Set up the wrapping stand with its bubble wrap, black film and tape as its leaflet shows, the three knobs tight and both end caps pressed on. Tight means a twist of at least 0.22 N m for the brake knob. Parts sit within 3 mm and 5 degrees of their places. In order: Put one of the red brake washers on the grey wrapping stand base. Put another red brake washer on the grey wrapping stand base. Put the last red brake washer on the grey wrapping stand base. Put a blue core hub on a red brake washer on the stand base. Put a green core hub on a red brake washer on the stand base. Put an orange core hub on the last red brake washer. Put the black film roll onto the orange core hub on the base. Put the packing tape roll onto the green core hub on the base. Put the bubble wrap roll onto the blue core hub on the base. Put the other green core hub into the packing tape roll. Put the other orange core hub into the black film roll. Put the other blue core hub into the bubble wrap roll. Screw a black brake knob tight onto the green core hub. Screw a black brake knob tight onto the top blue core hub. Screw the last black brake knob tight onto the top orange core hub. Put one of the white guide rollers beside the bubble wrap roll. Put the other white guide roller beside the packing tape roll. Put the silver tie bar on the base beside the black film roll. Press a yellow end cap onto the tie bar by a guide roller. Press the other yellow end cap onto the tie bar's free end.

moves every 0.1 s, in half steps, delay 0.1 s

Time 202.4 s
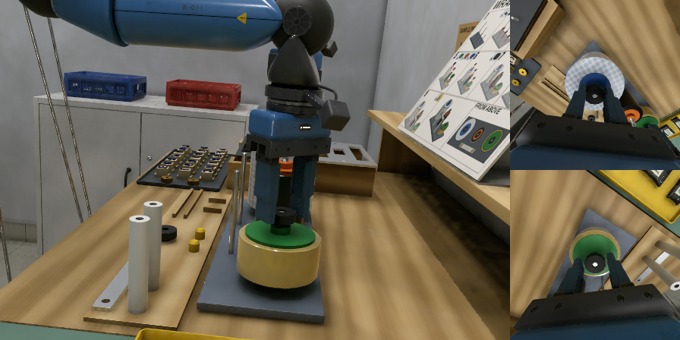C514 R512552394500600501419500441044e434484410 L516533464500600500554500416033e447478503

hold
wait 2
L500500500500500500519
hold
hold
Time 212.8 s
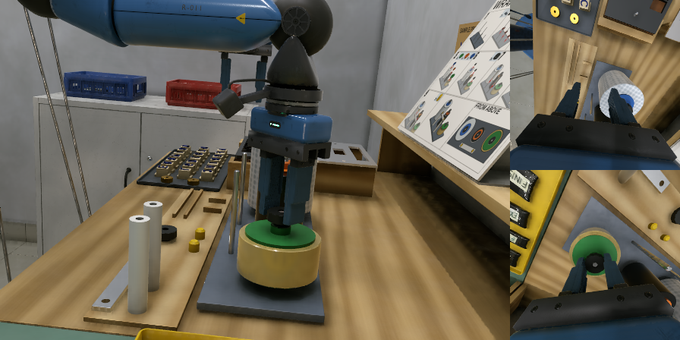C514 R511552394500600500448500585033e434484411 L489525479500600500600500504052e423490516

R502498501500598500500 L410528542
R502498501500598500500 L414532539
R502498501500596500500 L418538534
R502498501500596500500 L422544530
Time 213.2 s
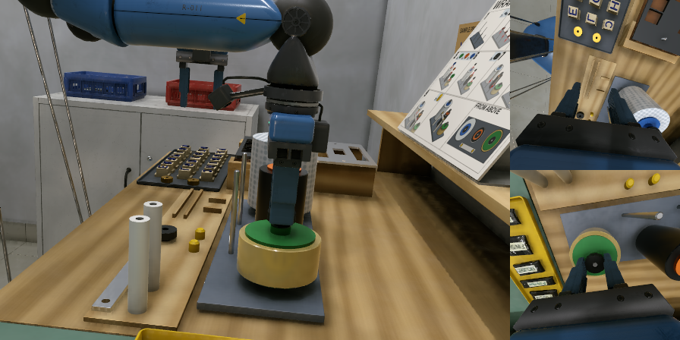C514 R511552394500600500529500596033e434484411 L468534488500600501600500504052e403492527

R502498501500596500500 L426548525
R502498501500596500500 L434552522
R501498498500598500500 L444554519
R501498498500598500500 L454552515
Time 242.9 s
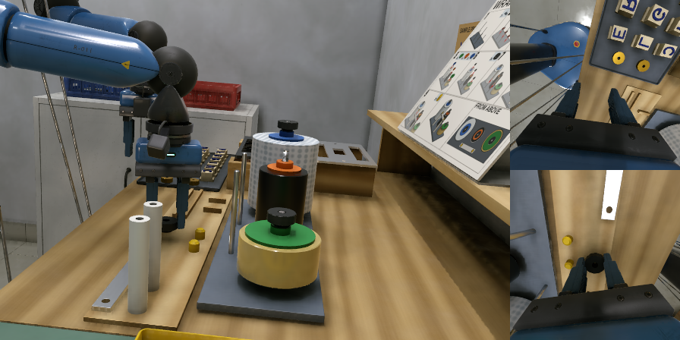C514 R470567427501600500402501480033e393491417 L446559495499600501600501504052e383487543

R504444500
R509438499
R513434501
R517430501
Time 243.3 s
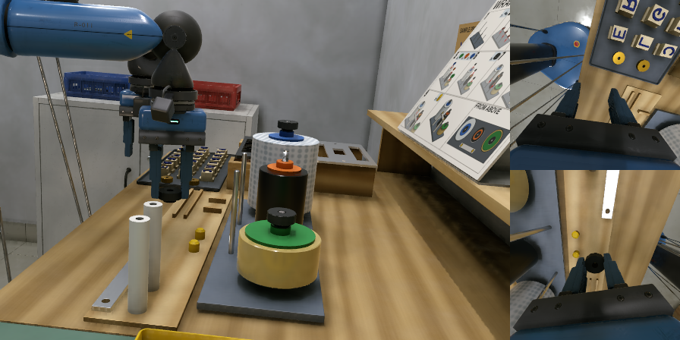C514 R472554427501600500402501480033e392491417 L446559495499600501600501504052e383487543

R522428501
R527428503
R533432503
R542438503
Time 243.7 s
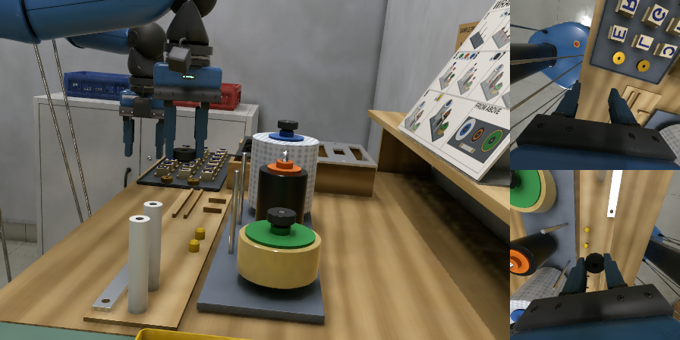C514 R478538427501600500402501480033e399492418 L446559495499600501600501504052e383487543

R551444502
R559456504
R564468503
R564478503
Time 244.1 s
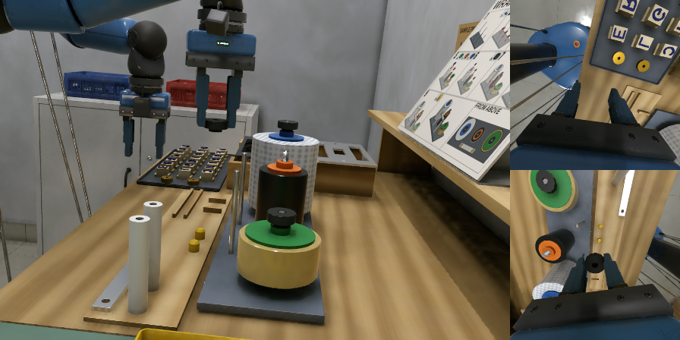C514 R490528428500600500402500480033e414490420 L446559495499600501600501504052e383487543

R563486505
R561492505
R558496503
R551504502
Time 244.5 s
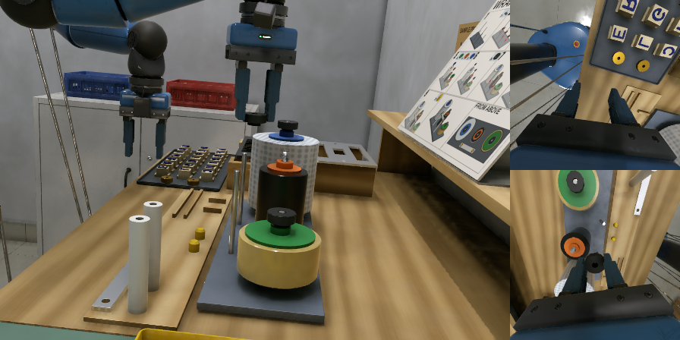C514 R504526429500600500402500480033e427487421 L446559495499600501600501504052e383487543

R543510501
R535516500
R524520500
R516520498
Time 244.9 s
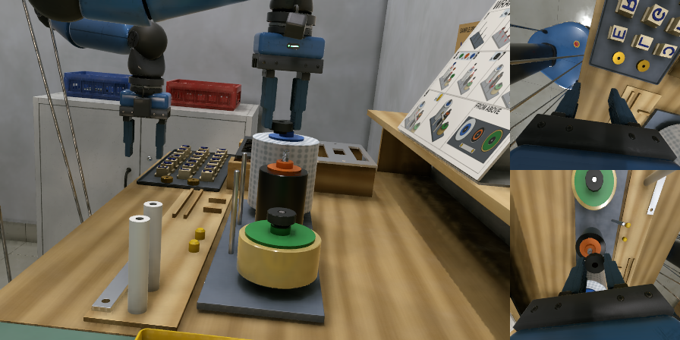C514 R513531429500600500402500480033e434485421 L446559495499600501600501504052e383487543

R510518498
R504514500
R500510500
hold
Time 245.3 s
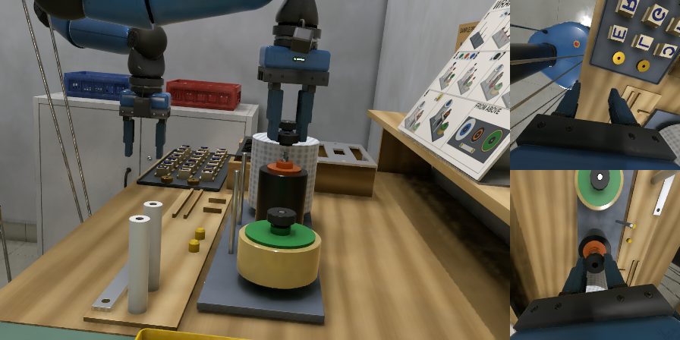C514 R513534429500600500402500480033e435484421 L446559495499600501600501504052e383487543

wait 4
R501500498
R503502497
R503502497
R501502498
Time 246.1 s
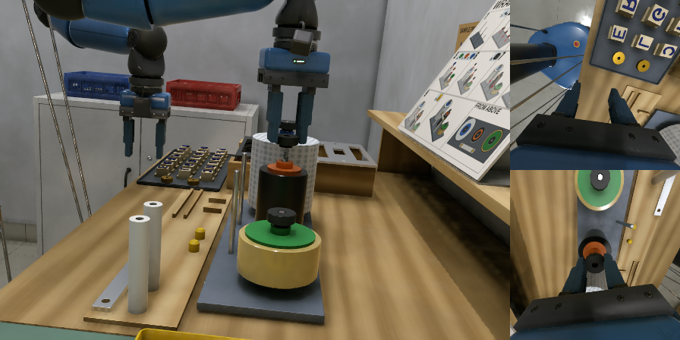C514 R514534428500600500402500480033e435484421 L446559495499600501600501504052e383487543

R501502498
R501504498
R500504500
R500506500
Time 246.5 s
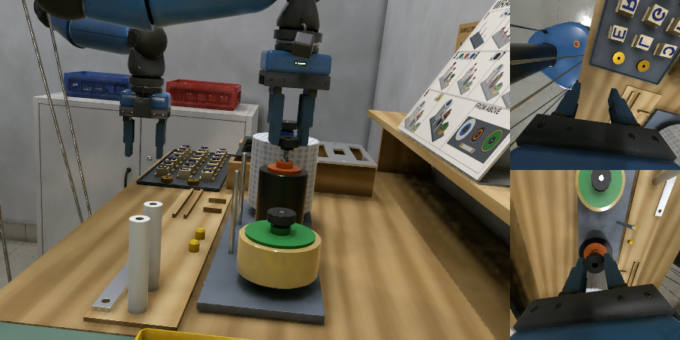C514 R514535428500600500402500480033e435484421 L446559495499600501600501504052e383487543

R500506500
R500500500
hold
hold
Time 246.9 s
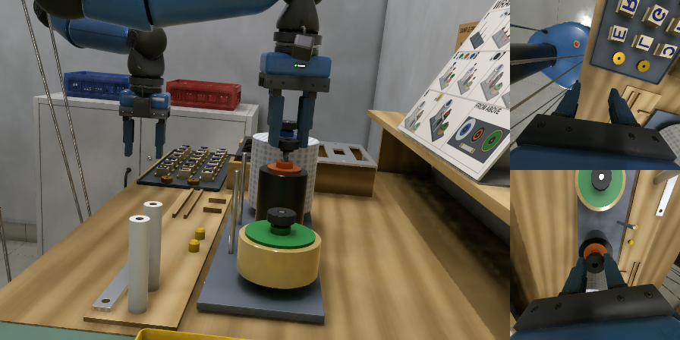C514 R514535428500600500402500480033e435484421 L446559495499600501600501504052e383487543

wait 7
R500502500
hold
R501506498
R501508498
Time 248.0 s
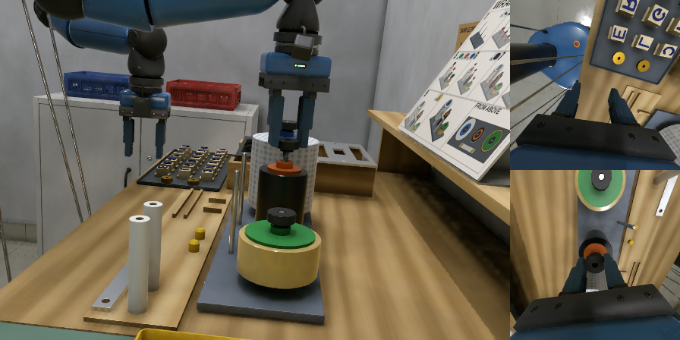C514 R514535428500600500402500480033e435484421 L446559495499600501600501504052e383487543

R501506498
R501506498
R501506498
R501504498
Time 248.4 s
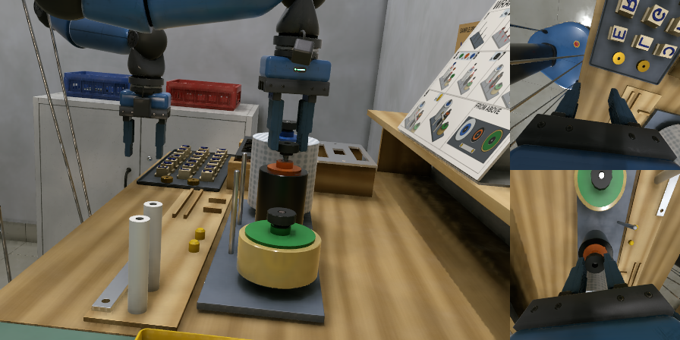C514 R514537428500600500402500480033e435484421 L446559495499600501600501504052e383487543

R501504498
hold
R501502498
R501500498500500500500
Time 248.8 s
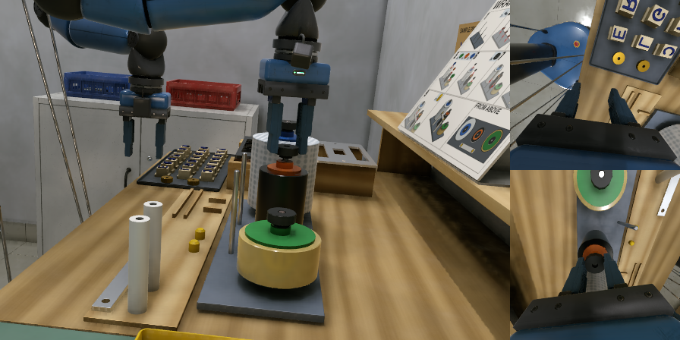C514 R514538428500600500402500480033e435484421 L446559495499600501600501504052e383487543

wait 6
R501500498500504500500
R501500498500526500500
R501500498500552500500
R501500498500578500500
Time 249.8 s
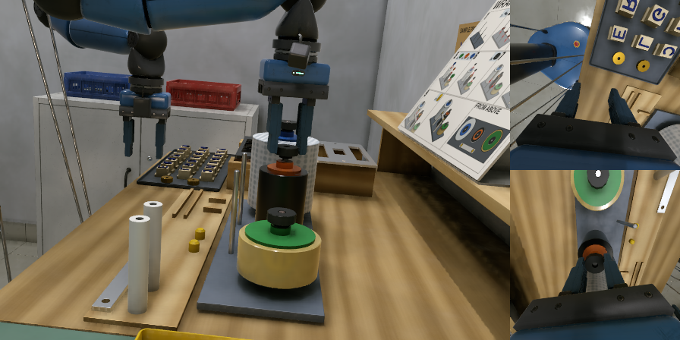C514 R514538428500600500400500494033e435484421 L446559495499600501600501504052e383487543

R501500498500596500500
R501500498500602500500
R500500500500604500500
R500500500500604500500
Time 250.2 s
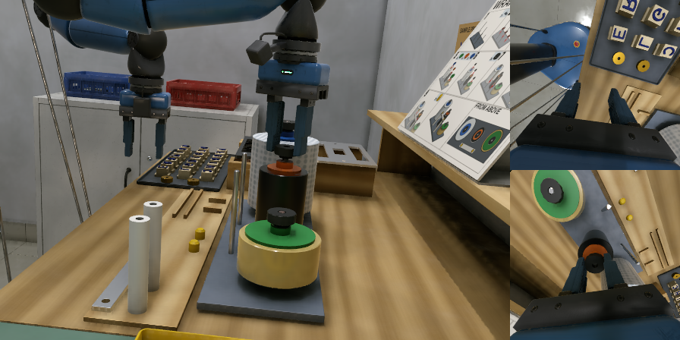C514 R514538428500600500421500561033e435484421 L446559495499600501600501504052e383487543

R500500500500604500500
R498500499500604500500
R498500499500604500500
R498500499500602500500
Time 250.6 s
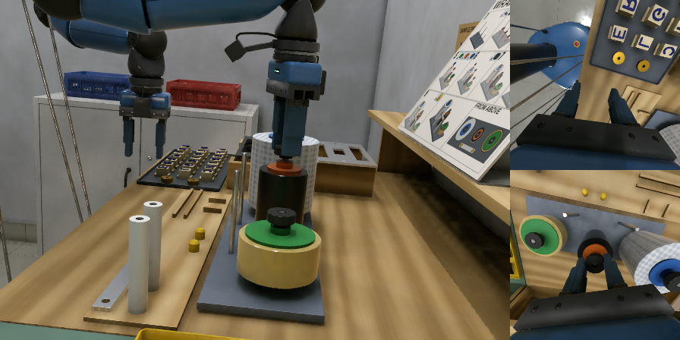C514 R514538429500600500490500599033e434484421 L446559495499600501600501504052e383487543

R498500499500602500500
R500500500500602500500
R500498500500604500500
R501498498500604500500
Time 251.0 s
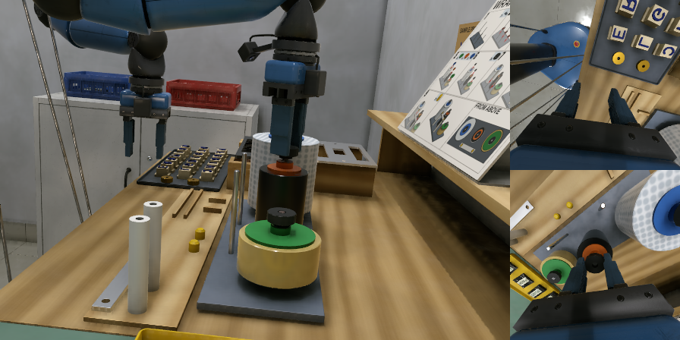C514 R514538429500600500563500577033e434484421 L446559495499600501600501504052e383487543

R501498498500602500500
R501498498500602500500
R501498498500604500500
R501498498500604500500
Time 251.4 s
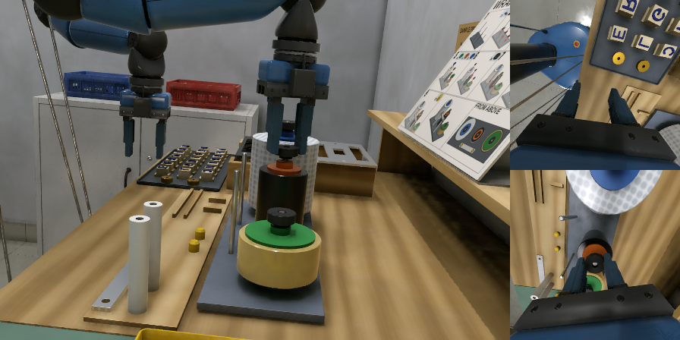C514 R514538429500600500600500499033e434484421 L446559495499600501600501504052e383487543

R501498498500602500500
R501498498500602500500
R501498498500600500500
R501498498500586500500
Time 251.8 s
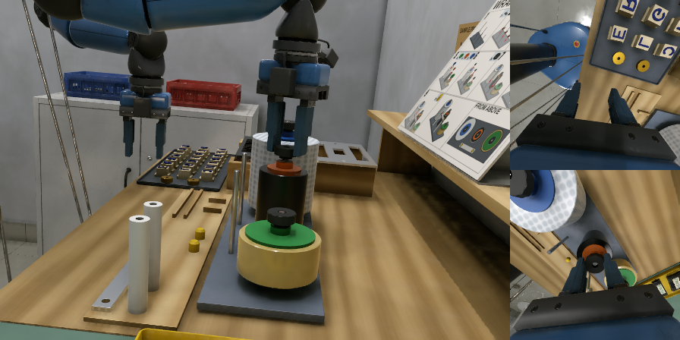C514 R514538429500600500576500435033e435484421 L446559495499600501600501504052e383487543

R501498498500566500500
R501498498500536500500
hold
hold
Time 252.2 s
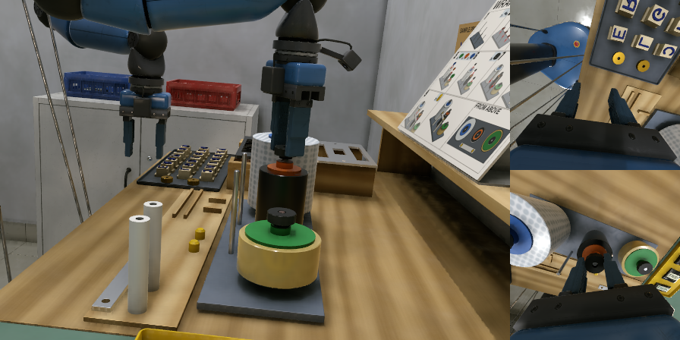C514 R514538429500600500544500410033e435484421 L446559495499600501600501504052e383487543

R501500498500500500515
R501500498500500500511
hold
hold
hold
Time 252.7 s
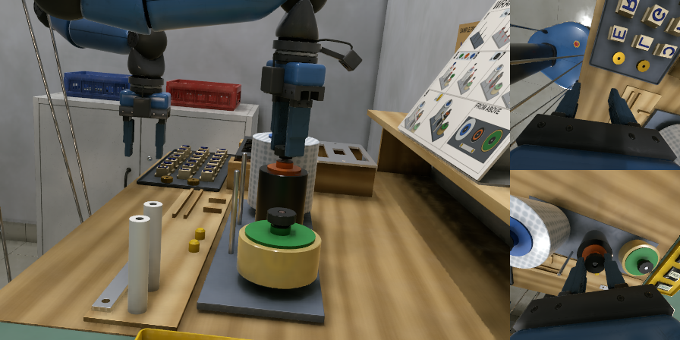C514 R514538428500600500544500410048e435484421 L446559495499600501600501504052e383487543

hold
hold
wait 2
R497498501
R498498499500496500500
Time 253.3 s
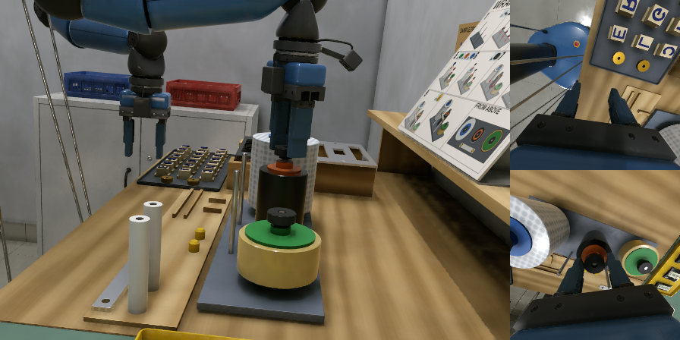C514 R514538428500600500544500410044e435484421 L446559495499600501600501504052e383487543

R498500499500474500500
R498500499500448500500
R500500500500424500500
R500500500500406500500
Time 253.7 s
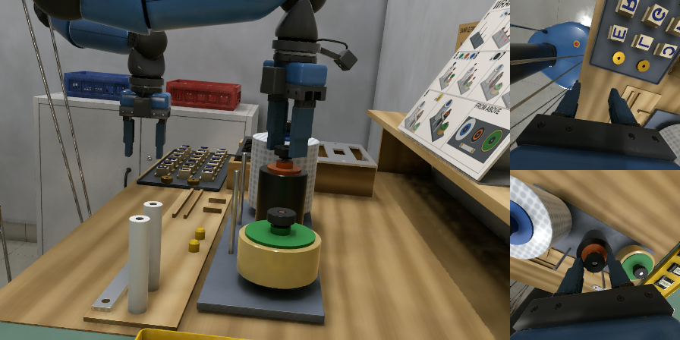C514 R514538428500600500568500426044e434484421 L446559495499600501600501504052e383487543

R500500500500400500500
R500498500500398500500
R500498500500398500500
R500500500500400500500
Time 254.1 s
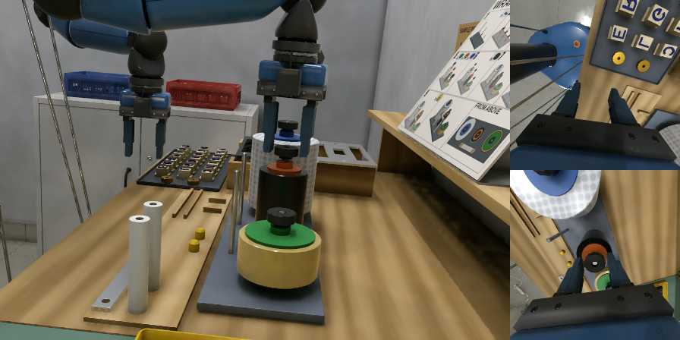C514 R514538429500600500600500505044e434484421 L446559495499600501600501504052e383487543

R500500500500398500500
R500500500500398500500
R500500500500400500500
R500500500500398500500
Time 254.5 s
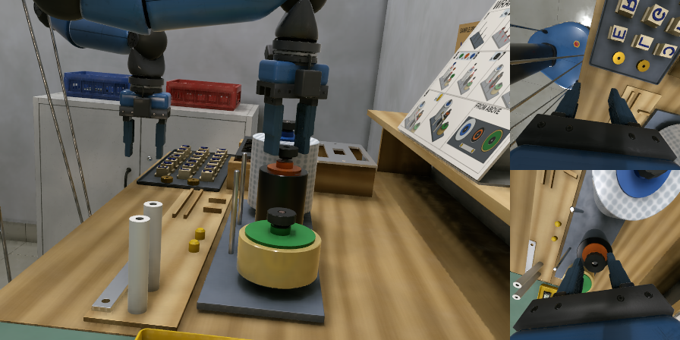C514 R514538429500600500568500574044e434484421 L446559495499600501600501504052e383487543

R500500500500398500500
R500500500500400500500
R500498500500400500500
R500498500500398500500
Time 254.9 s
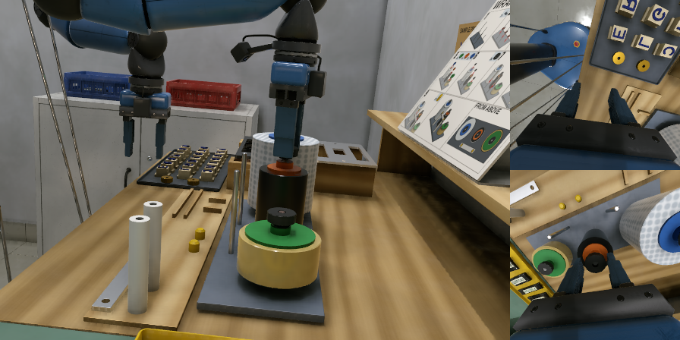C514 R514538429500600500506500600044e435484421 L446559495499600501600501504052e383487543

R500500500500398500500
R500500500500398500500
R500500500500398500500
R499500502500398500500
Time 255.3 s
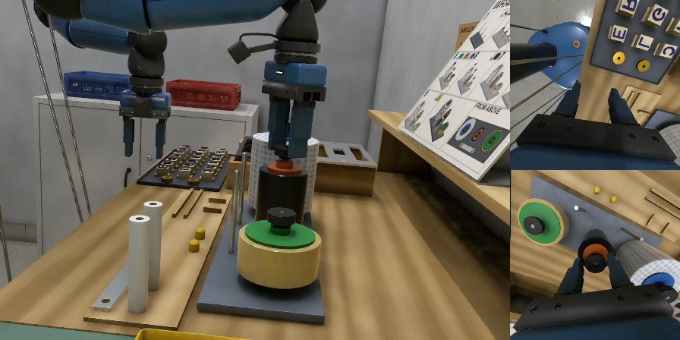C514 R514538428500600500433500574044e435484421 L446559495499600501600501504052e383487543

R499500502500400500500
R500500500500400500500
R500498500500398500500
R500498500501398498500
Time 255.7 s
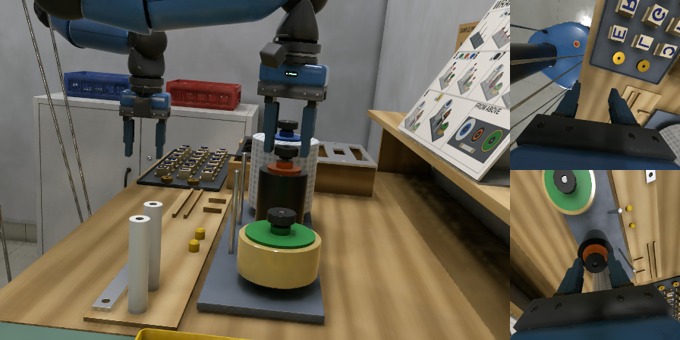C514 R514538428500600500400500505044e435484421 L446559495499600501600501504052e383487543

R498500499501398498500
R498500499500402500500
R500498500498416499500
R500498500500436500500
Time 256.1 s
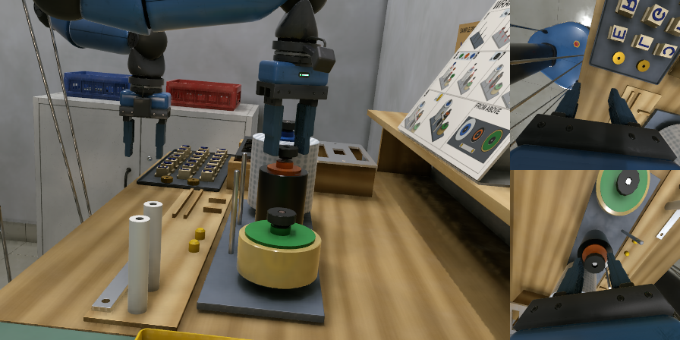C514 R514538428500600501424500435044e435484421 L446559495499600501600501504052e383487543

R500500500500464500500
hold
hold
hold
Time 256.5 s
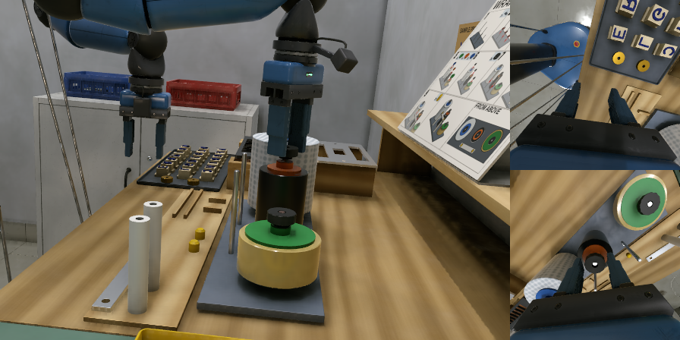C514 R514538428500600500441500420044e435484421 L446559495499600501600501504052e383487543

R500500500500500500460
R500500500500500500460
R500498500500500500460
hold
R500500500500500500490
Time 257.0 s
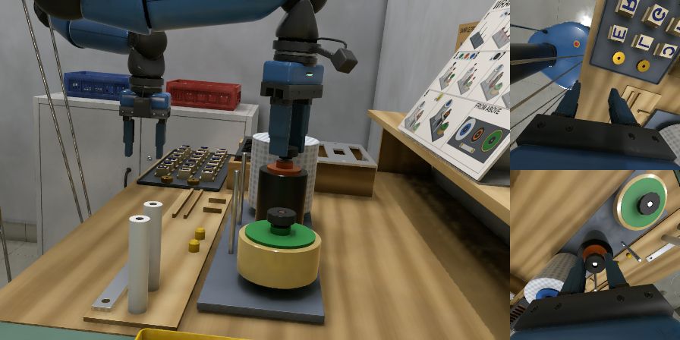C514 R514538428500600500441500420034e435484421 L446559495499600501600501504052e383487543

R500500500500500500490
R500500500500500500490
hold
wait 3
R500500500500528500500
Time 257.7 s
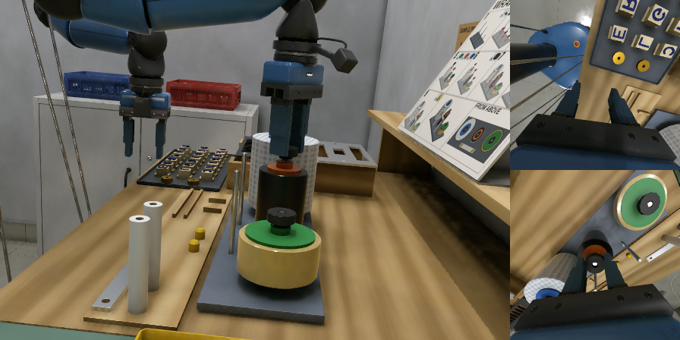C514 R514538428500600500441500419033e435484421 L446559495499600501600501504052e383487543

R500500500500556500500
R500500500500578500500
R500500500500594500500
R500500500500602500500
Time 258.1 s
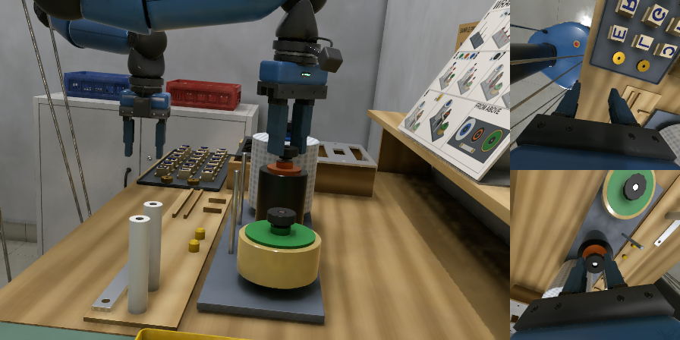C514 R514538428500600500410500456033e435484421 L446559495499600501600501504052e383487543

R500500500500604500500
R502500501500602500500
R502500501500602500500
R502500501500602500500
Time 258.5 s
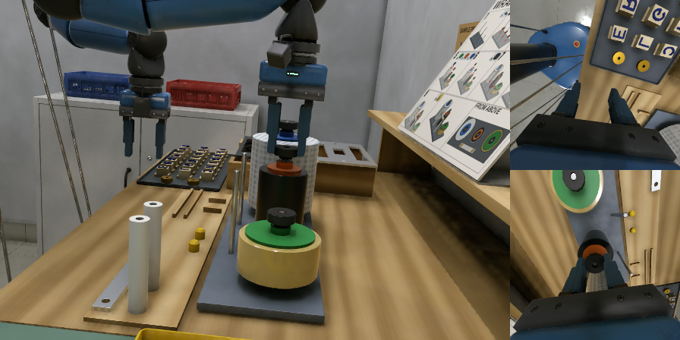C514 R514538428500600500406500533033e435484421 L446559495499600501600501504052e383487543

R502498501500602500500
R502498501500604500500
R502498501500604500500
R503498499500602500500
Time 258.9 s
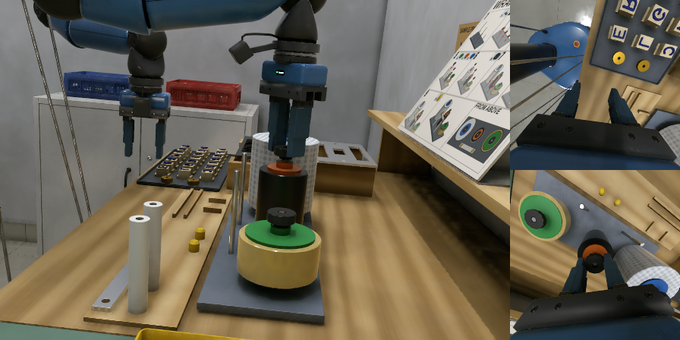C514 R514538429500600500457500590033e435484421 L446559495499600501600501504052e383487543

R503498499500602500500
R503498499498602499500
R503498499498602499500
R503498499500604500500
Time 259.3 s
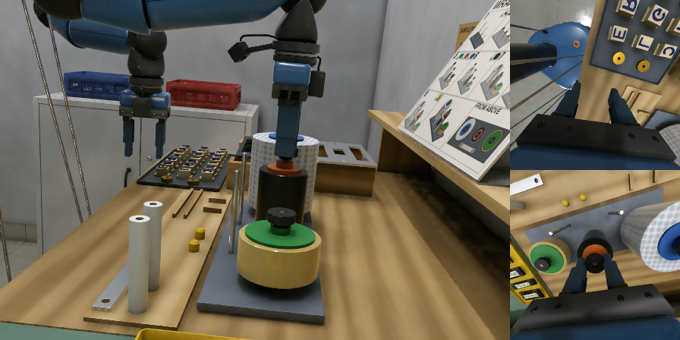C514 R514538429500600500534500594033e435484421 L446559495499600501600501504052e383487543

R503498497500604500500
R503498499498604499500
R503498499498602499500
R503498499500602500500
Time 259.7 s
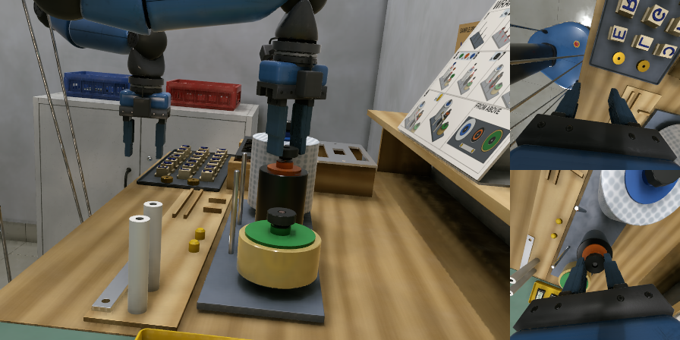C514 R514538429500600500591500541033e435484421 L446559495499600501600501504052e383487543

R501498498500604500500
R501498498500604500500
R501498498500602500500
R499498497500602500500
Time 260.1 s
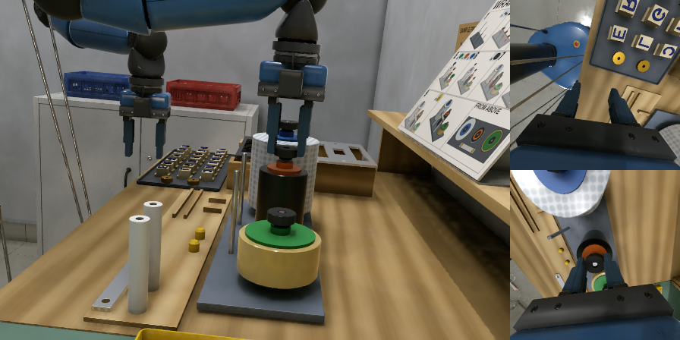C514 R514538429500600500593500464033e435484421 L446559495499600501600501504052e383487543

R499496497500600500500
R499496497500586500500
R499496497500566500500
R499498497500536500500
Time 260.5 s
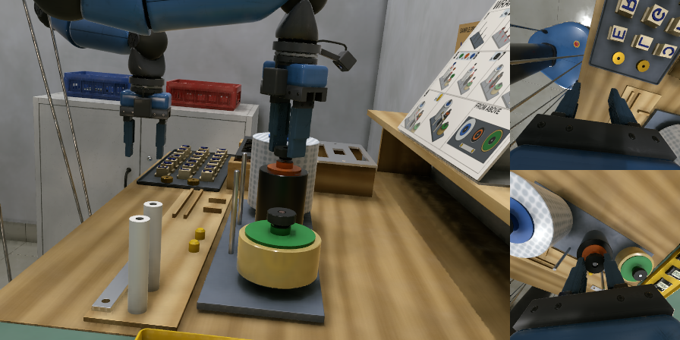C514 R514538429500600500549500413033e434484421 L446559495499600501600501504052e383487543

hold
hold
R499498497500500500514
R499498497500500500511
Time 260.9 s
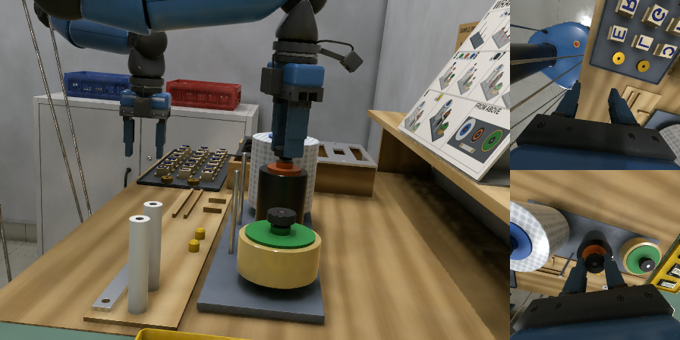C514 R514538429500600500539500408033e434484421 L446559495499600501600501504052e383487543

hold
hold
hold
hold
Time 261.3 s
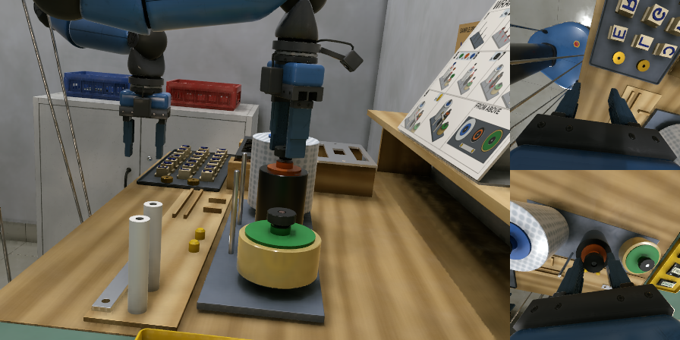C514 R514538428500600500539500408044e434484421 L446559495499600501600501504052e383487543

hold
hold
hold
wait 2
R500500500500496500500
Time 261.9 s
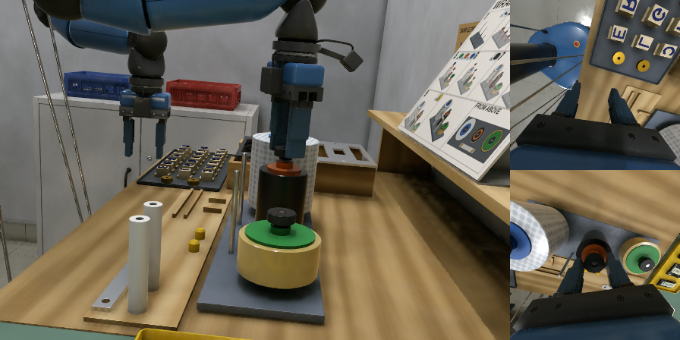C514 R514538428500600500539500408044e434484421 L446559495499600501600501504052e383487543

R500500500500474500500
R500500500500446500500
R500500500500422500500
R500500500500406500500
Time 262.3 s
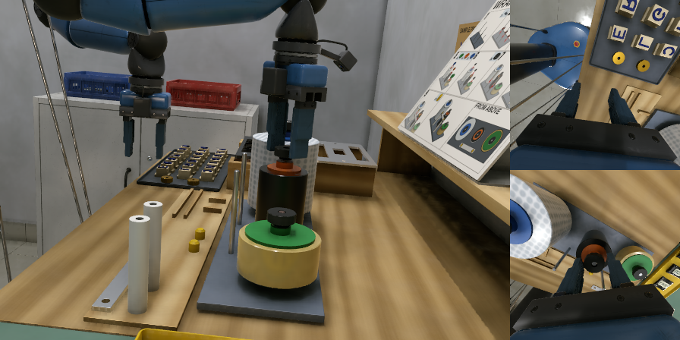C514 R514538428500600500577500436044e435484421 L446559495499600501600501504052e383487543

R500500500500400500500
R500500500500398500500
R500498500500396500500
R500498500500398500500
